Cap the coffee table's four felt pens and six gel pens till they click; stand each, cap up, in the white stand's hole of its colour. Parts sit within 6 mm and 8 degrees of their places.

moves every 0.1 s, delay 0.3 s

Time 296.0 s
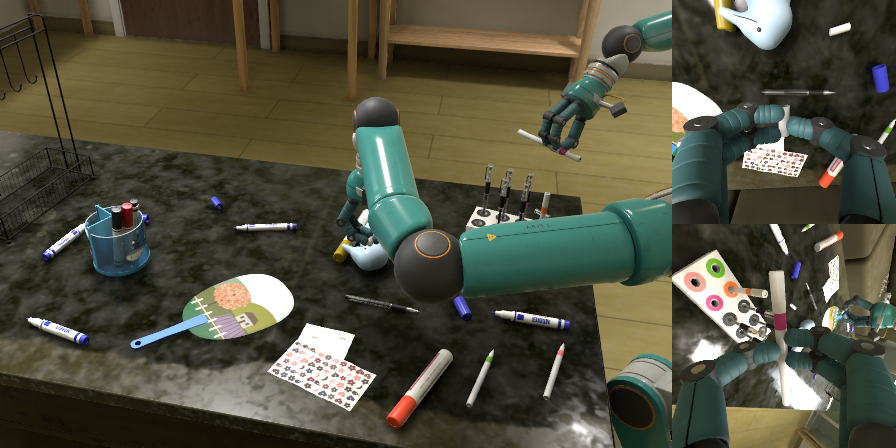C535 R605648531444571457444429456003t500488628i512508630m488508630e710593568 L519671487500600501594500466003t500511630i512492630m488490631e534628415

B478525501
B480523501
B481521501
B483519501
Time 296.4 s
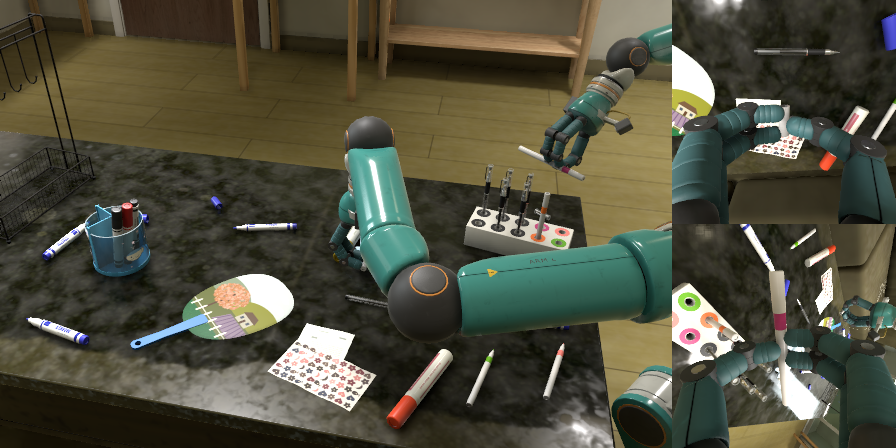C535 R601648515444571457444429456003t500488628i512508630m488508630e707593553 L516671471500600501594500466003t500511630i512492630m488490631e531628399

B486517500
Li500505500m500515489 B488514500
B490511500
B492509501
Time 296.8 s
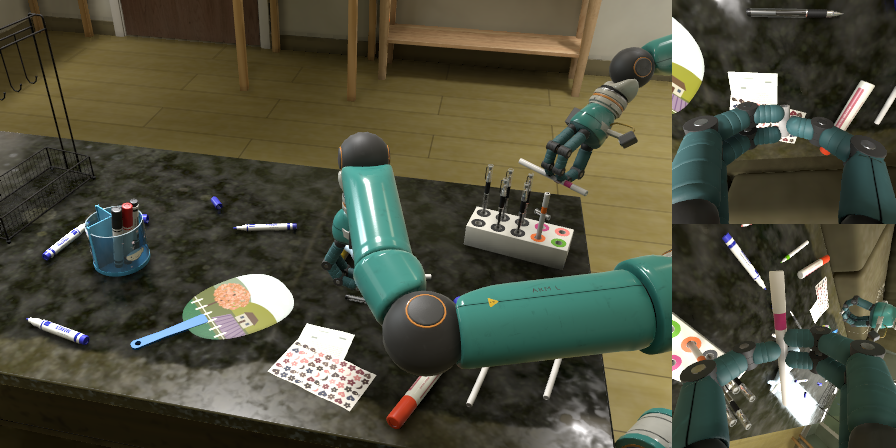C535 R599648504444571457445429456003t500488628i512508630m488508630e704593542 L514671459500600501594500467003t500511630i512492630m488490631e529628388

B494507500
hold
hold
hold
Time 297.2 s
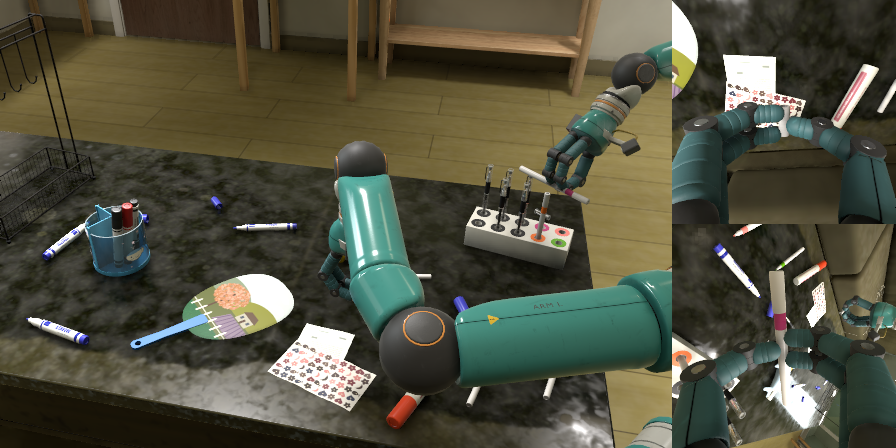C535 R598648499444571457445429456003t500488628i512508630m488508630e703593537 L513671454500600501594500467003t500511629i512492630m488490631e528628382

hold
hold
R506495498497502500500
R515489495494505500500
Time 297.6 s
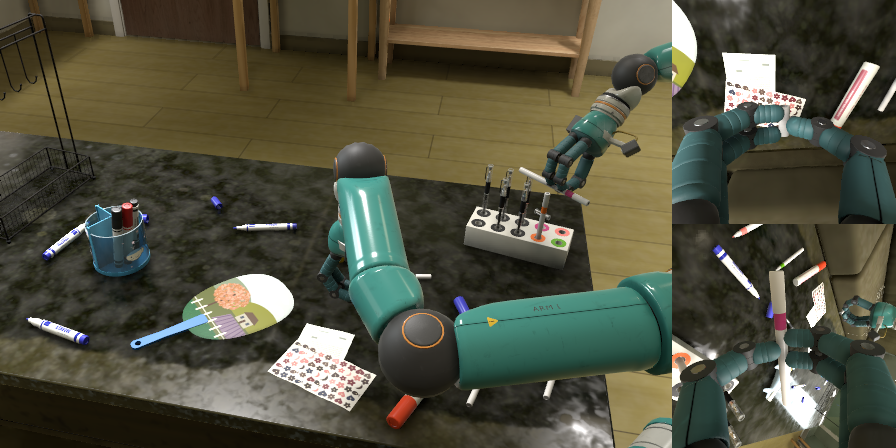C535 R598648499444571457445429456003t500488628i512508630m488508630e703593536 L513671454500600501594500467003t500511629i512492630m488490631e528628382

R527478492489508499500
R537470490484511498500
R544465488481513498500
R546463487479514498500
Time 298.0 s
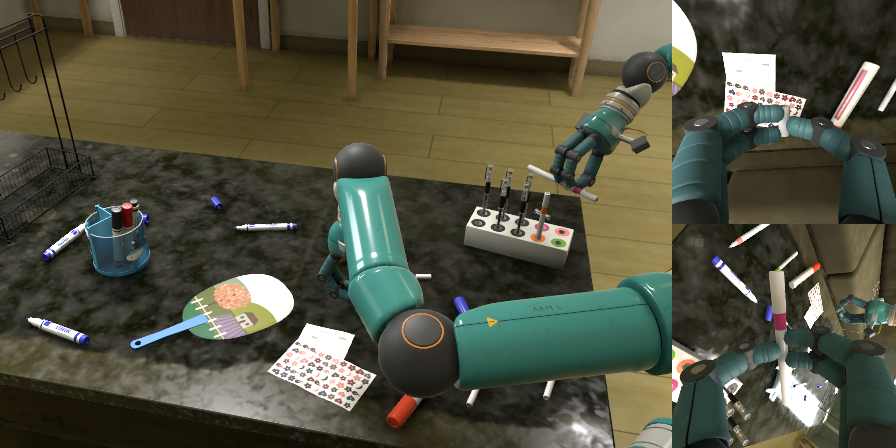C535 R604643496441567454442426467003t500488628i512508630m488508630e711592536 L513671454500600501594500467003t500511629i512492630m488490631e528628382

R546467495477513497500
R545474508476512496500
R540485527476511496500
R535494539477510496500
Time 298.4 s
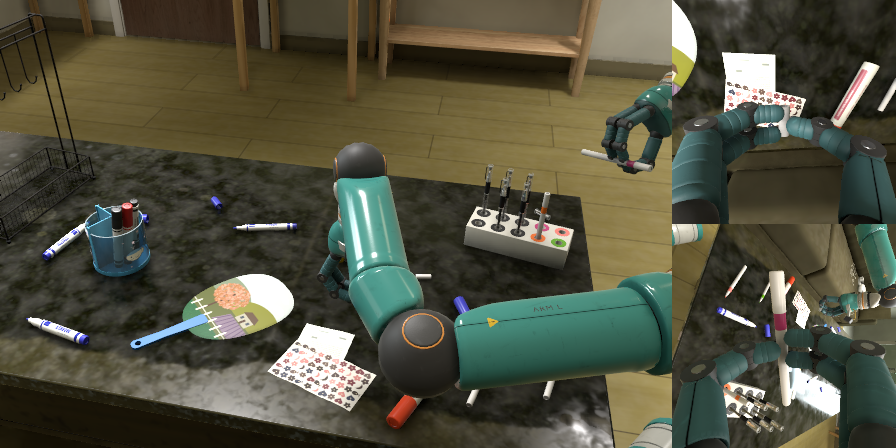C535 R623628492433554449436423503003t500488628i512508630m488508630e737595531 L513671454500600501594500467003t500511629i512492630m488490631e528628382

R522499532484506498500
R510501518491502499500
R503502510495501499500
R503502509496502499500
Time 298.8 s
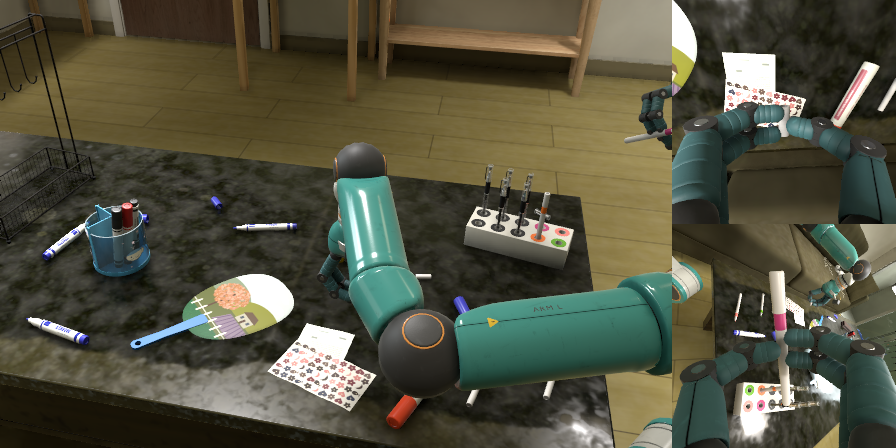C535 R638623504427540444436432535003t500488628i512508630m488508630e754601523 L513671454500600501594500467003t500511629i512492630m488490631e528628382

R503502509497502499500e504509501
R503502508496501499500e502515503
R502501509496501499500e502514503
R502502509496501499500e501509502
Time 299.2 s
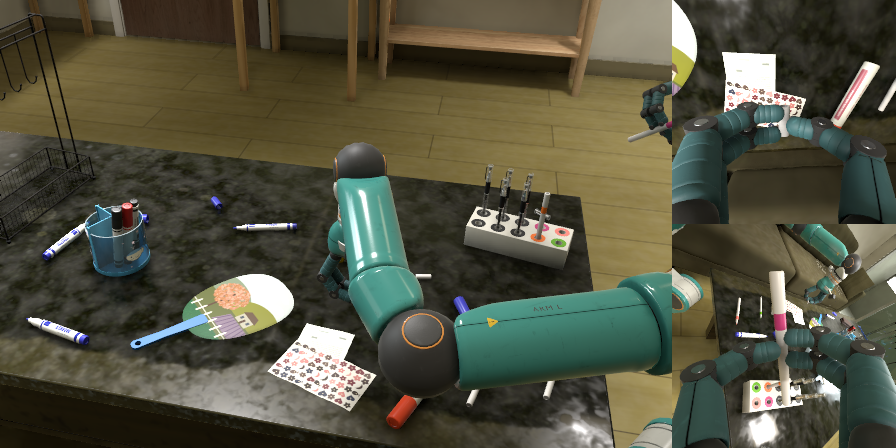C535 R639624508427538443436435540003t500488628i512508630m488508630e755602523 L513671454500600501594500467003t500511629i512492630m488490631e528628382

R503502508496501499500e502508501
R503502508496502499500e503509500
R503501508496502499500e502507500
R503502509496501499500e501507501
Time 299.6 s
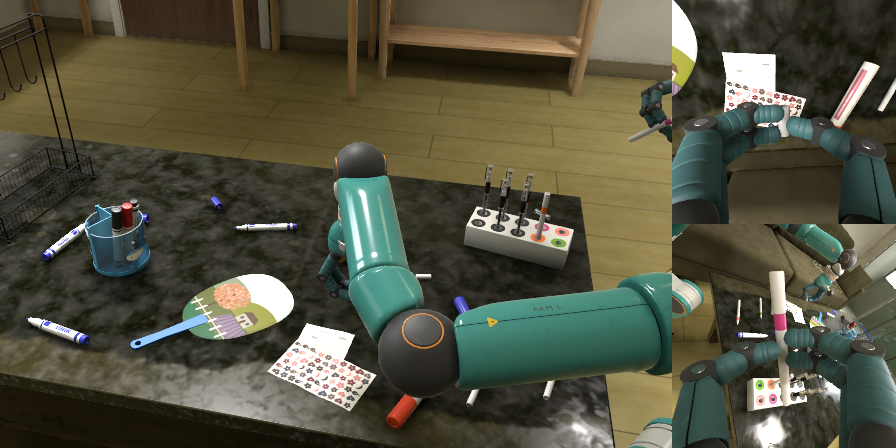C535 R641625512426535442435439545003t500488628i512508630m488508630e755607524 L513671454500600501594500467003t500511629i512492630m488490631e528628382

R500507512494502499500e499513504
R495513514491503499500e495519507 Le500499500
R493516515489503498500e492521509 Le500500500
R493517516489503498500e491521508 Le500501500
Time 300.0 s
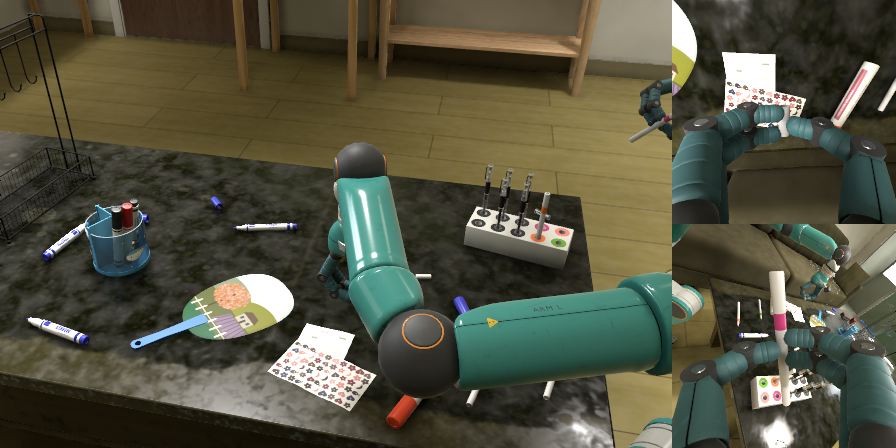C535 R641626516425532442436443551003t500488628i512508630m488508630e755611524 L513671454500600501594500467003t500511629i512492630m488490631e528628382

R492518517489503498500e491524508
R487524519486504497500e485536510
R482531521483504497500e479551510
R478535523481503496500e472561507
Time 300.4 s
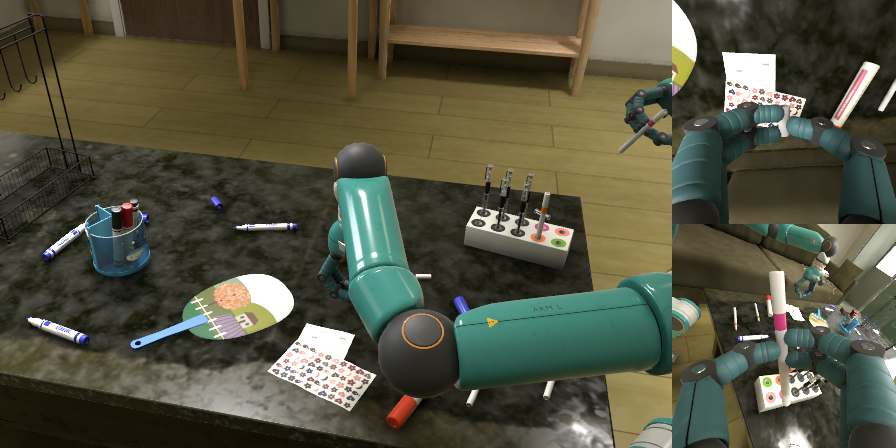C535 R638633523423524440437454563003t500488628i512508630m488508630e752621528 L513671454500600501594500467003t500511629i512492630m488490631e528628382

R473542526479503495500e461570503
R468544525478503495500e453571497
R468542518480502496500e453560493
R470535508484501497500e462539493
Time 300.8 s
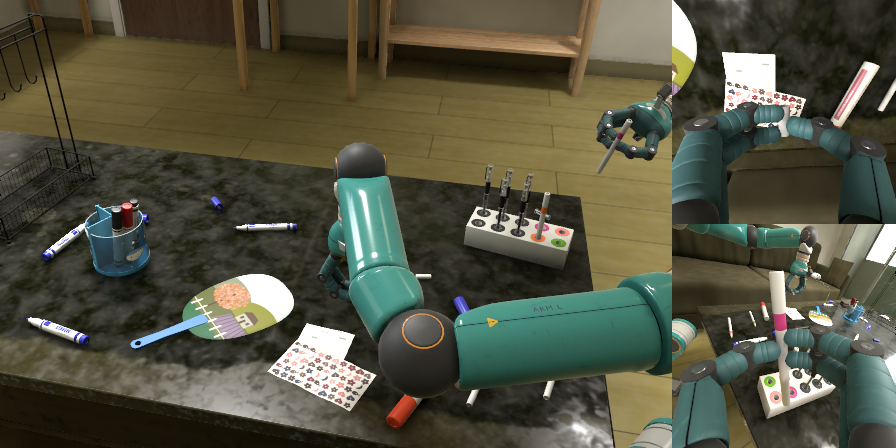C535 R629648533422511439438477575003t500488628i512508630m488508630e739646531 L513670454500600501594500467003t500511629i512492630m488490631e528628382

R471527497491501498500
R473520489496501499500
R478515486499501499500
R483512487
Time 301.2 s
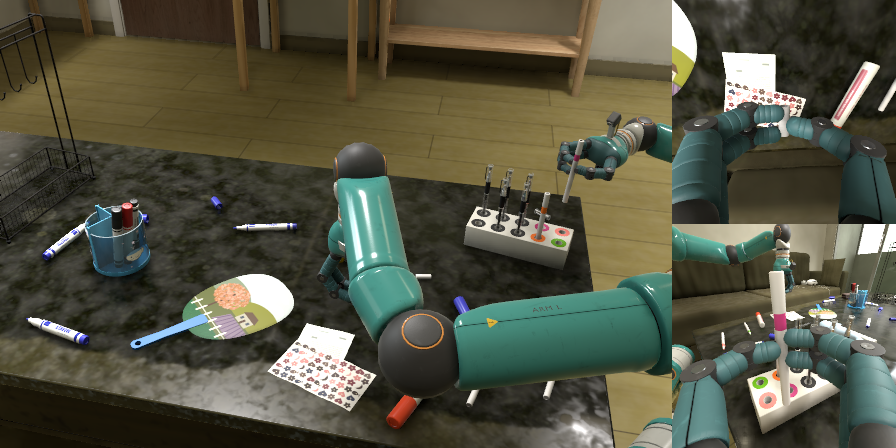C535 R616663537421500439439498579003t500488628i512508630m488508630e722665529 L513671454500600501594500467003t500511629i512492630m488490631e528628382

R490509492 Lt500483483i500504501m500516488
R496506497
R499503499
hold
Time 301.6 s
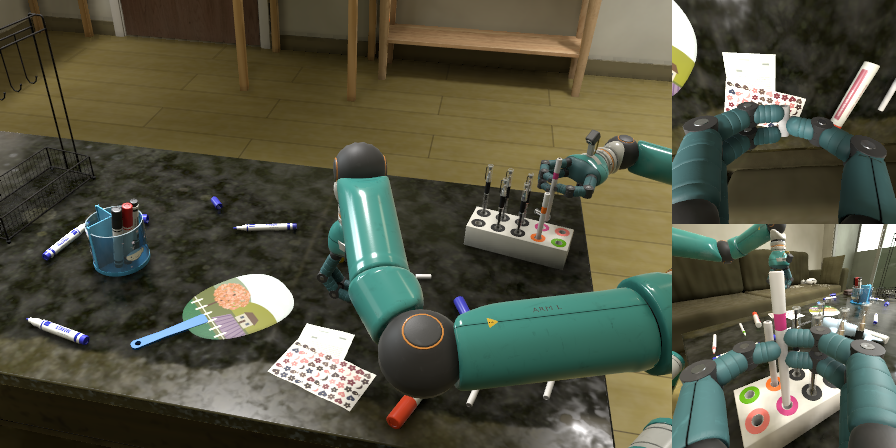C535 R608668532421500439439500579003t500488628i512508630m488508630e717669527 L513671454500600501594500467003t500511629i512492630m488490631e528628382

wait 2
R500501500
R500502500
R499504500
R499505500
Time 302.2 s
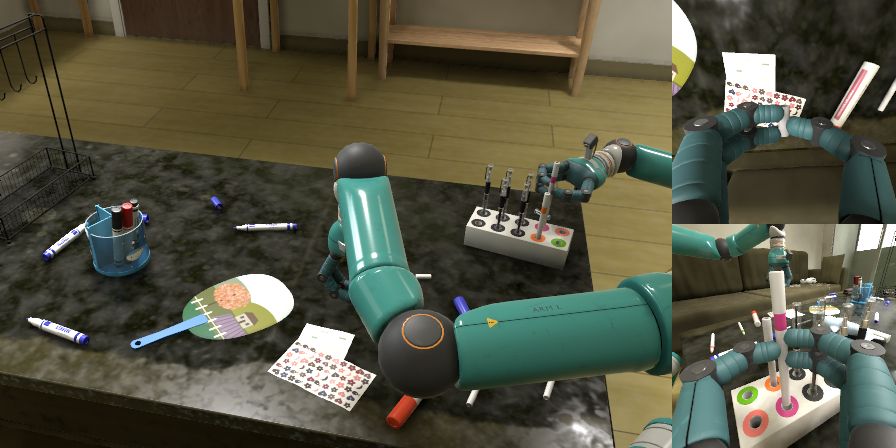C535 R608669532421500439439500579003t500488628i512508630m488508630e717670527 L513671454500600501594500467003t500511629i512492631m488490631e528628382

R499505499
R500505499
R500505500
R500505500
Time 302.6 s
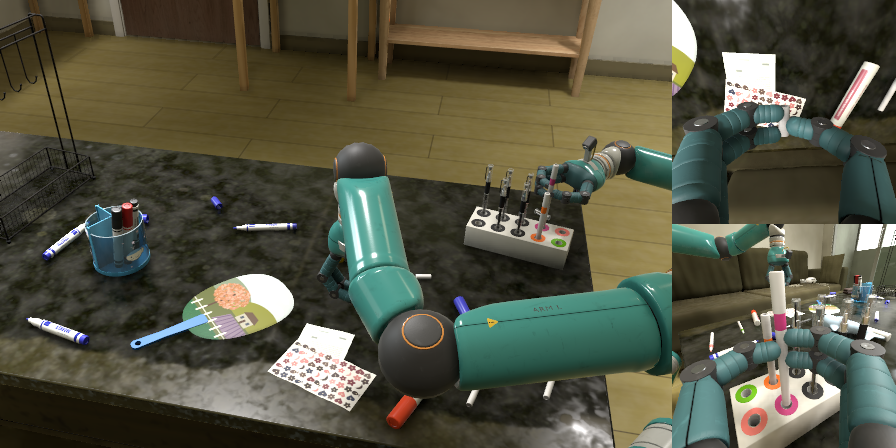C535 R607671532421500439439500579003t500488628i512508630m488508630e717671527 L513671454500600501594500467003t500511629i512492631m488490631e528628382

R500505500
R500506500
R500506500
R499506500
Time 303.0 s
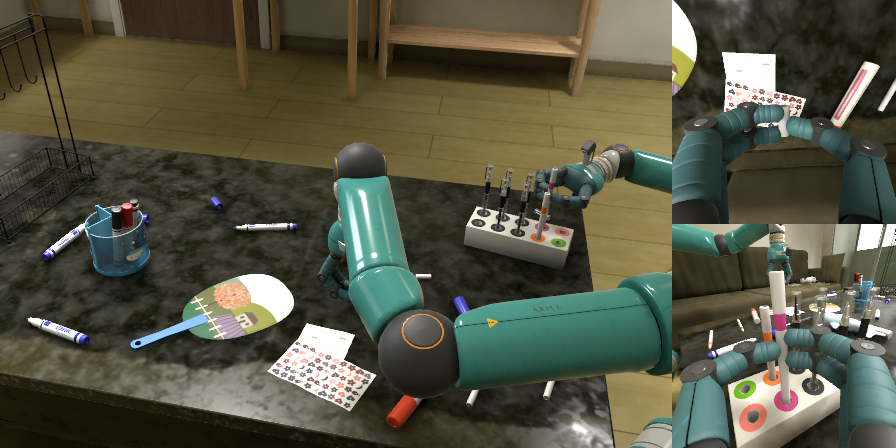C535 R607673532421500439439500579003t500488628i512508630m488508630e716671526 L513671454500600501594500467003t500511629i512492631m488490631e528628382

R499505500
R500505499
R500505499
R500506500
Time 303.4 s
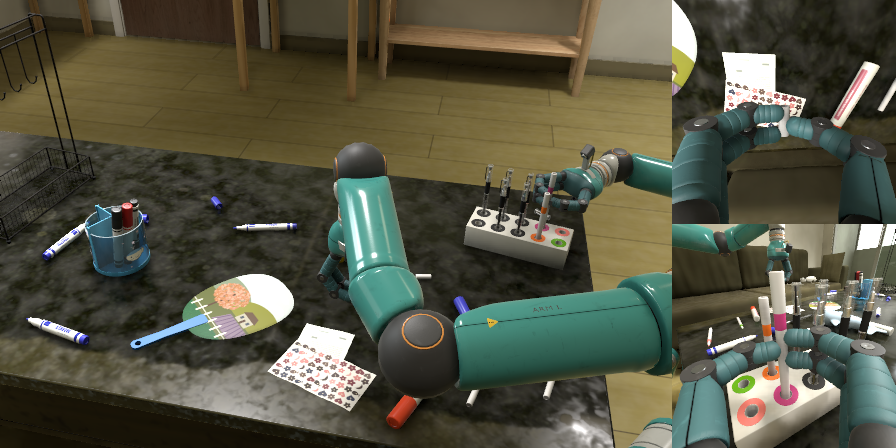C535 R607676532421500439439500579003t500488628i512508630m488508630e715672525 L513671454500600501594500467003t500511629i512492631m488490631e528628382

R500506500
R500506499
R500505499
R500505500
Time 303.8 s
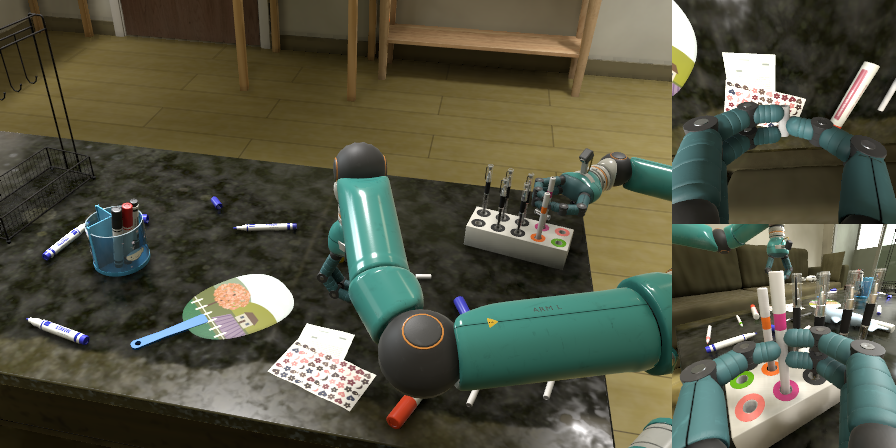C535 R607678532421500439439500579003t500488628i512508630m488508630e715673525 L513671454500600501594500467003t500511629i512492631m488490631e528628382

R500504500
hold
hold
Rt500513493m500488492
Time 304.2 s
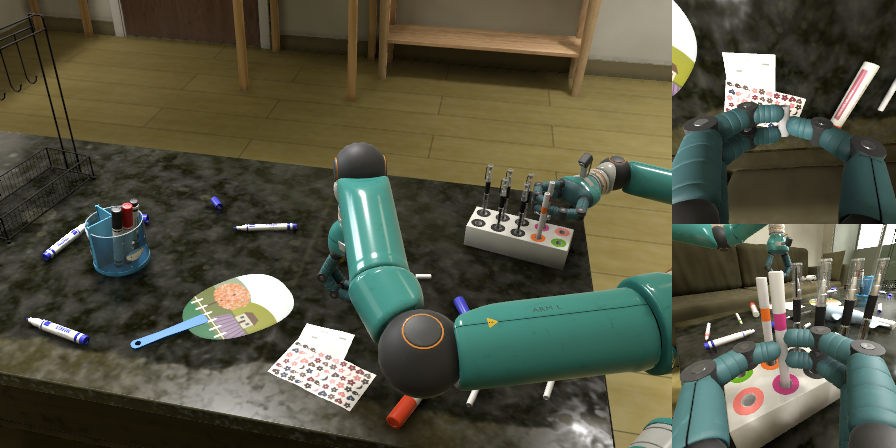C535 R607680531421500439439500579003t500488628i512508630m488508630e715674524 L513671454500600501594500467003t500511629i512492631m488490631e528628382

Rt500507497i500494497m500494497
Rt500499500i500499500m500499500
Rt500498500i500502500m500501500
Rt500497500i500503500m500503500
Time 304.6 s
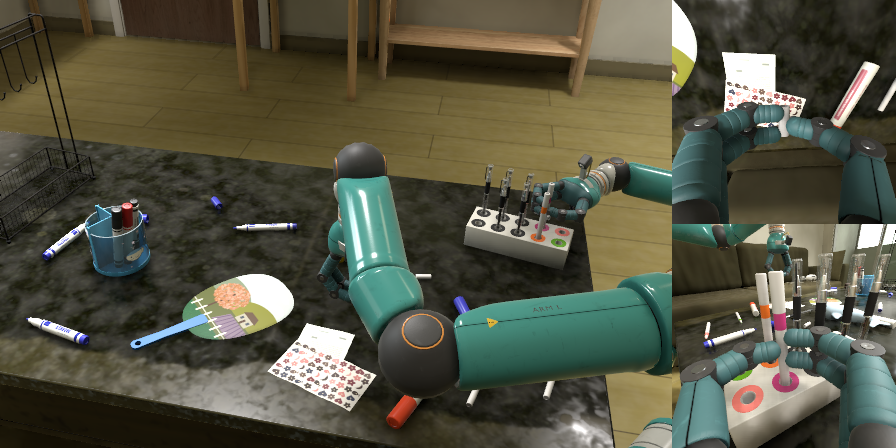C535 R607680531421500439439500579003t500488629i512508630m488508630e715674524 L513671454500600501594500467003t500511629i512492631m488490631e528628382

Rt500497499i500504499m500504499
Rt500492501i500509500m500509500
Rt500495500
hold
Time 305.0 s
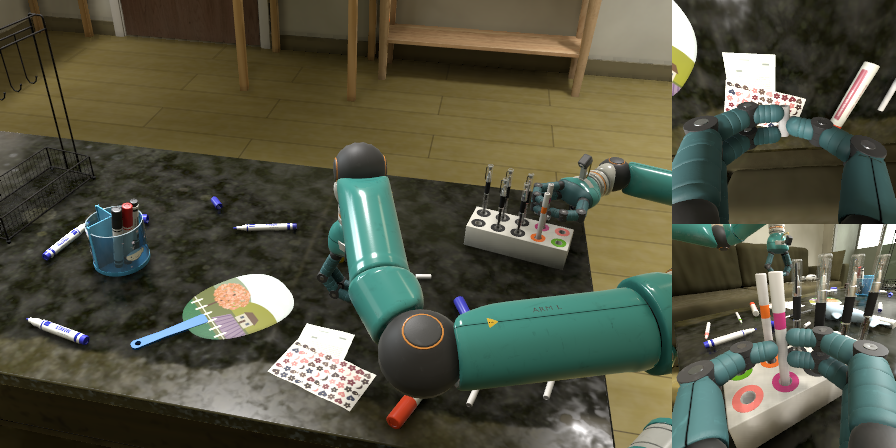C535 R607680531421500439439500579009t500485629i512511630m488511630e715674524 L513671454500600501594500467003t500511629i512492631m488490631e528628382

hold
hold
hold
Rt500500501
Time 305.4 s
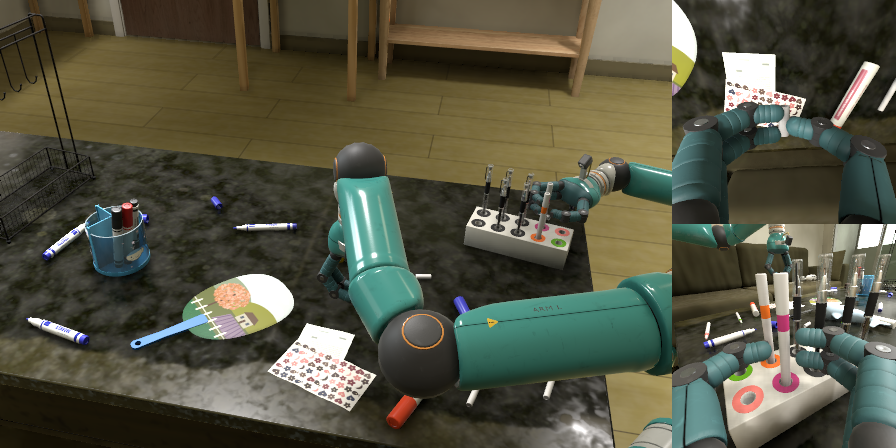C535 R607680531421500439439500579021t500480629i512518630m488519630e715674524 L513671454500600501594500467003t500511629i512492631m488490631e528628382

R503499502
R508498505501500500500t500502500i500499500m500499500
R514498502507499502500e513493503
R519498495515499504500t500505498i500497499m500497499
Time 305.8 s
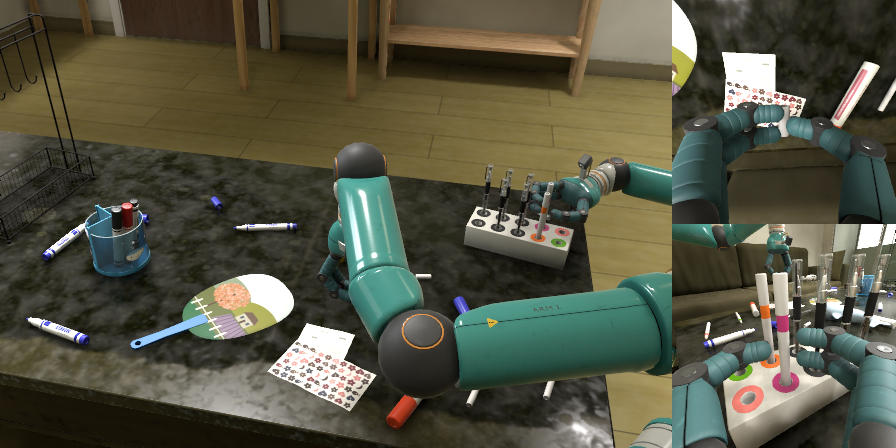C535 R608680532421500439439500579022t500480630i512519630m488519630e715674524 L513671454500600501594500467003t500511629i512492631m488490631e528628382

R521498482526497507500t500501500i500499500m500499500
R520498468537495510500t500504499i500497499m500497499
R516498460544492511500t500498501i500500501m500500501
R512498457546489512500e526484501
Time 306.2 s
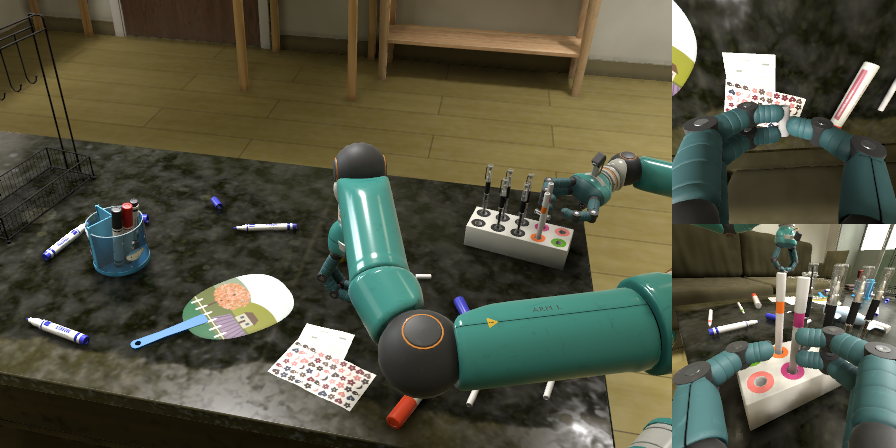C535 R615680529422509439438479576017t500483628i512517630m488517630e724671524 L513671454500600501594500466003t500511629i512492631m488490631e528628382

R502499457545486512500t500498501e511484507
R490500458544483511500
R479500460543479509500
R472501461542477508500
